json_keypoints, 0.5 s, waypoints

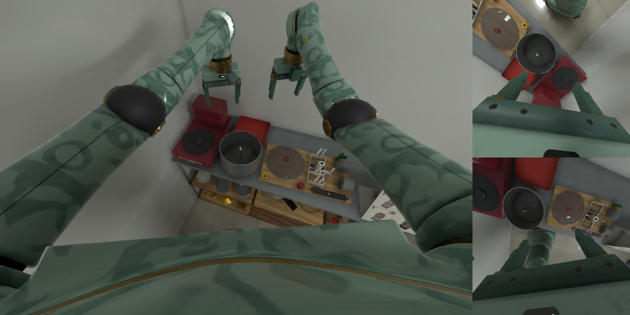R 590 -220 489, 0 0 -100, 13 -99 0, 90. L 562 6 491, 0 0 -100, -12 99 0, 90. Base. Head -4 58. Camera 81 -6 877, 53 -4 -85, -7 -100 0
{"right": {"points": [589.9, -220.0, 609.2, 583.1, -165.7, 489.0, 597.0, -274.9, 489.4]}, "left": {"points": [562.7, 5.7, 611.3, 555.4, 60.7, 491.5, 569.1, -48.4, 491.1]}, "base": [0.0, 0.0, 0.000], "head": [-0.073, 1.010]}

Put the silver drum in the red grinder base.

{"right": {"points": [591.1, -219.5, 608.7, 584.3, -165.3, 488.5, 598.2, -274.4, 488.9]}, "left": {"points": [564.0, 6.1, 610.6, 556.5, 61.2, 490.9, 570.2, -48.0, 490.4]}, "base": [3.6, -56.8, 0.164]}
